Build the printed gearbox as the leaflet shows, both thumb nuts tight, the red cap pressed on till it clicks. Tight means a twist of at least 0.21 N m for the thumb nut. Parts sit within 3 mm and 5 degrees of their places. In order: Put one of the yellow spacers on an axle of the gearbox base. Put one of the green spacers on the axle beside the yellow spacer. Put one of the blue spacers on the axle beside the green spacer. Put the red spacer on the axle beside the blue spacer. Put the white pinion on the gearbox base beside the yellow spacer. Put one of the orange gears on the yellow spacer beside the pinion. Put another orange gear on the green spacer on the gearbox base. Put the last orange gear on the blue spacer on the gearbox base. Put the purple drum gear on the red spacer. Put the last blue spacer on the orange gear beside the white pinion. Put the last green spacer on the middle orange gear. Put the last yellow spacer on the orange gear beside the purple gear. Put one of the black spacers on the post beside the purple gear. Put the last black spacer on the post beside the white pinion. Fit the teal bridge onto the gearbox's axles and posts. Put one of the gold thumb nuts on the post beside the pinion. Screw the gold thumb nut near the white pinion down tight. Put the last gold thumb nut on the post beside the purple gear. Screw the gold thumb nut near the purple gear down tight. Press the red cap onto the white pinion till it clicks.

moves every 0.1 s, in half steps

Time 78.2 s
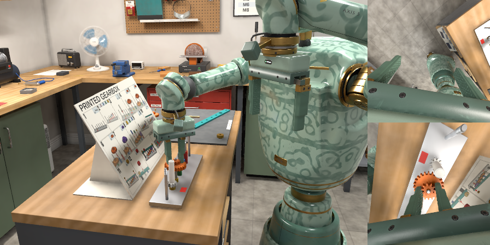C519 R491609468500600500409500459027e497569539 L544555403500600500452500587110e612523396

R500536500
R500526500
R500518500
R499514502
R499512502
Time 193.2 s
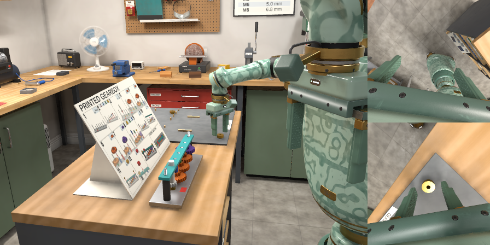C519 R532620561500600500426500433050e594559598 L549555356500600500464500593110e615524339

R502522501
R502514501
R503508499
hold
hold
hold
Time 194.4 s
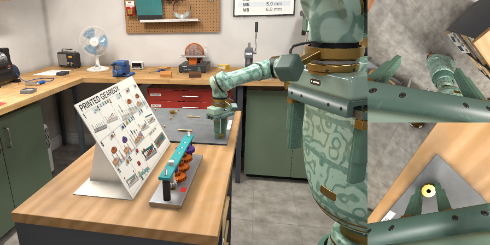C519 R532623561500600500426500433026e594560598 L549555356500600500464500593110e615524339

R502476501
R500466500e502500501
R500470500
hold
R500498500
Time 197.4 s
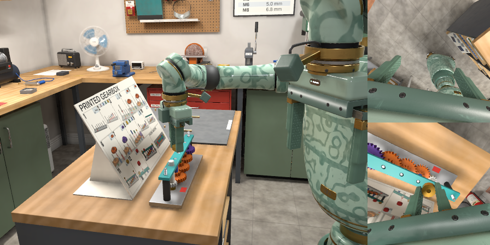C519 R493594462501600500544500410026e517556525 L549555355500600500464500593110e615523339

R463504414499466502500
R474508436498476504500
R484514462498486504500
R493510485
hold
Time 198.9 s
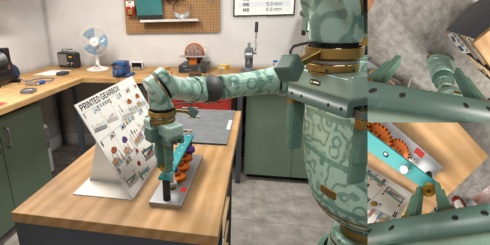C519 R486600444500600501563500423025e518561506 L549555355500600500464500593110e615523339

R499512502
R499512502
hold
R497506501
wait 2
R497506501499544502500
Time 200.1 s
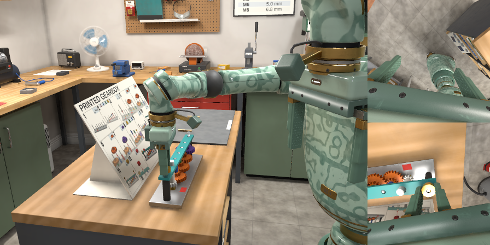C519 R486601444500600500479500402025e518557508 L549555356500600500464500593110e615523339

R498506499500606500500
R498506499500606500500
R498506499500604500500
R498506499500604500500
R498506499500606500500
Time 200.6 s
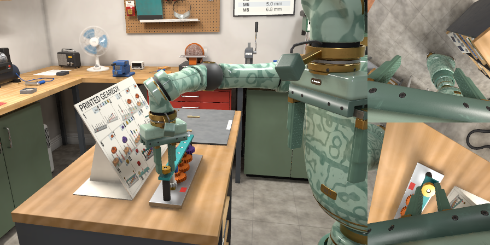C519 R486602444500600500411500454025e518551508 L549555356500600500464500593110e615523339

R498506499500606500500
R499504497500604500500
R497504496500604500500
R496504498500606500500
R496504498500606500500e505474496
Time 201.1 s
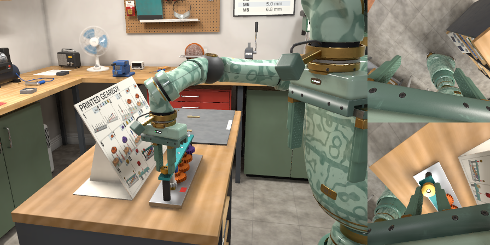C519 R486602443500600500418500557025e518545508 L549555356500600500464500593110e615523339

R496504498500604500500
R496504498500606500500
R496504498500606500500
R496504498499604502500
R496504498499604502500e508472490
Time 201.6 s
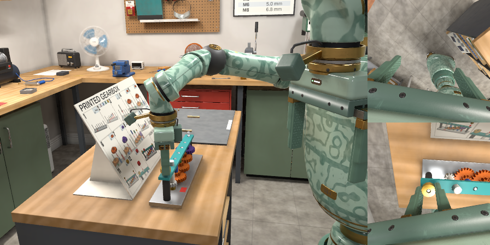C519 R486602443500600500501500600025e520538507 L549555356500600500464500593110e615523339

R496504498499606502500
R496504500499606502500e504488497
R496504500500606500500
R496502500500606500500
R496502498499598502500
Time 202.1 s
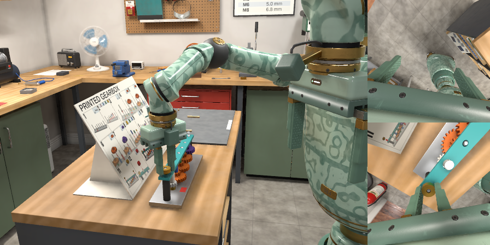C519 R486602444500600500584500554025e521533505 L549555356500600500464500593110e615523339

R496502498499562502500
hold
hold
hold
R497502501500454500514
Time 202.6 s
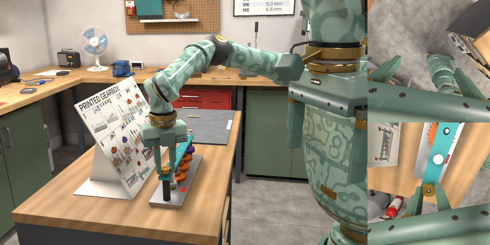C519 R486602444500600500595500530025e522531504 L549555356500600500464500593110e615523339

R497502501500408500510
R496502500499392502500
R500500500499390502500
R502500501500390500500e493524508
R502500501500390500500
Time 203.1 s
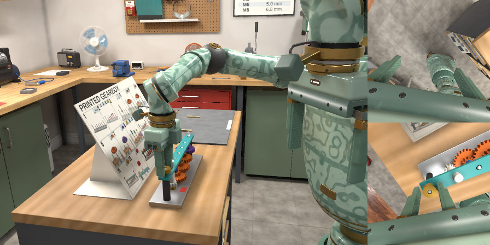C519 R485602443500600500530500595035e520538507 L549555356500600500464500593110e615523339

R500500500500390500500
R502500501500390500500
R502500501500390500500
R502500501500390500500
R500500500500390500500
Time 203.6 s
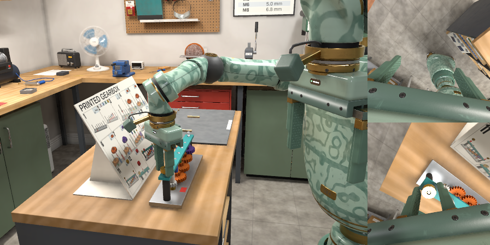C519 R485602443500600500432501574035e518546508 L549555356500600500464500593110e615523339

R500500500499392502500e497518501
R502500501499392502500
R502498501502390501500
R502500501502390501500
R502500501500390500500
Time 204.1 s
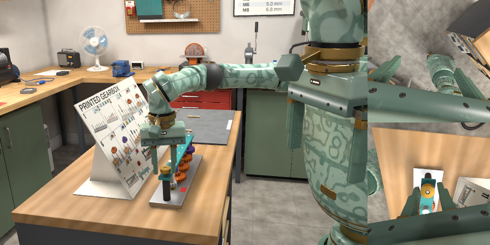C519 R485602443500600500402500479035e518552508 L549555355500600500464500593110e615523339

R502500501500390500500
R502500501500390500500
R500500500500390500500
R500498500500390500500
R500498500500392500500
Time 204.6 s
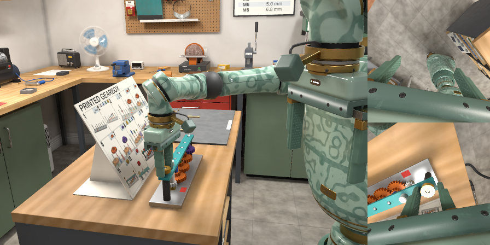C519 R485602443501600500459500409035e518559507 L549555355500600500464500593110e615523339

R502500501499392502500
R502500501499390502500
R500500500500390500500
R500500500500390500500
R502500501500390500500
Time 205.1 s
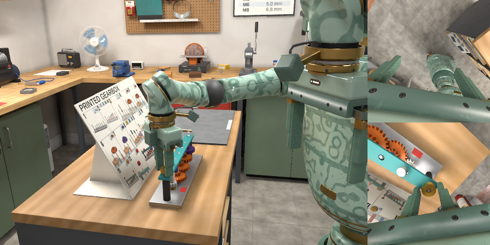C519 R485602443500600500566500425035e519565505 L549555355500600500464500593110e615523339

R502500501500390500500
R502500501500398500500
R500498500500436500500
hold
hold
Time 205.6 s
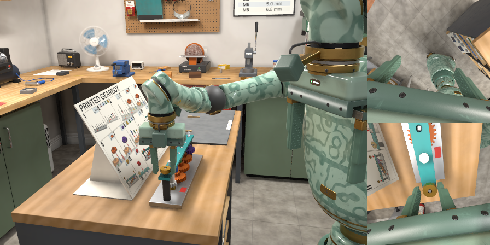C519 R485602444500600500599500486035e520569503 L549555355500600500464500593110e615523339

R502500501499500502465
hold
hold
hold
R498500504500510500500
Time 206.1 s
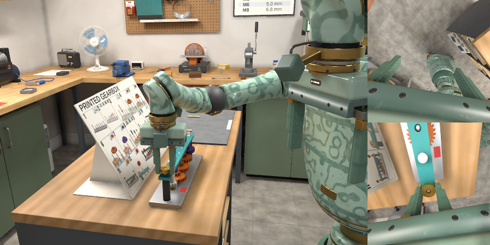C519 R486602443500600500599500486026e520570503 L549555355500600500464500593110e615523339

R498500504500548500500
R499498502500588500500
R499498502500608500500
R499500502500612500500
R501500503501612498500
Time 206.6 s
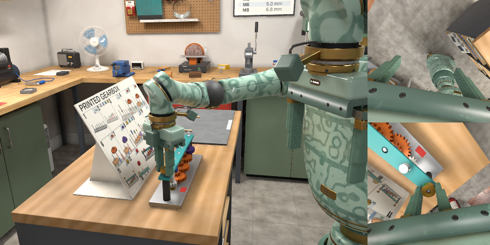C519 R485602443500600500562500422026e518565506 L549555356500600500464500593110e615523339

R501500503501612498500
R502500501500610500500
R503500499500610500500
R503498499500610500500
R503498499500610500500
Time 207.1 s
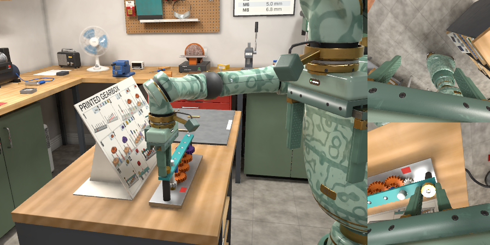C519 R485602444500600500463500407026e518558508 L549555356500600500464500593110e615523339

R503498499500610500500
R502498496500610500500
R502500496500610500500
R500500496498610499500
R500498496498608499500
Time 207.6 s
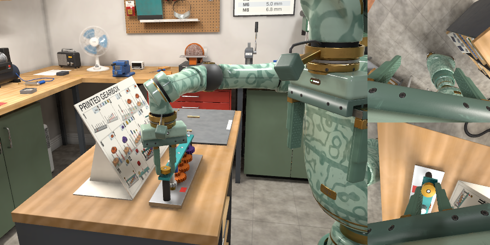C519 R486602444500600500401500485026e518551508 L549555356500600500464500593110e615523339

R500498496500610500500
R498498495500610500500
R497498496500610500500
R497498496499610502500
R499498497499610502500
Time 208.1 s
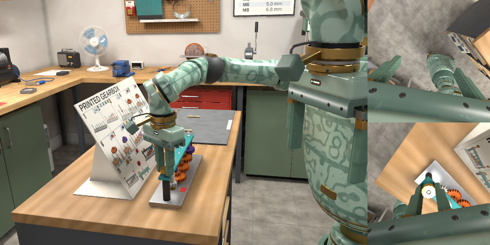C519 R485602443500600500437500577025e518545508 L549555355500600500464500593110e615523339

R499498497499610502500
R498498499499610502500
R498498499500610500500
R498498499500610500500e509468491
R499498497499610502500
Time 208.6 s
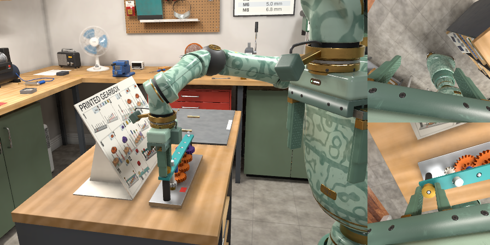C519 R485603444501600500535500594025e520538506 L549555356500600500464500593110e615523339

R499498497499610502500
R499498497499610502500
R498498499502602501500
R498498499500564500500
hold
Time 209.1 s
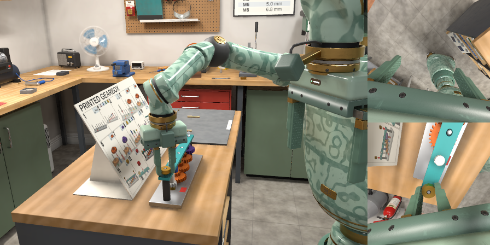C519 R486603444501600500595500531025e522532504 L549555356500600500464500593110e615523339

hold
hold
R499498497499454502515
R499498497499406502510
R498498499500388500500e492524510
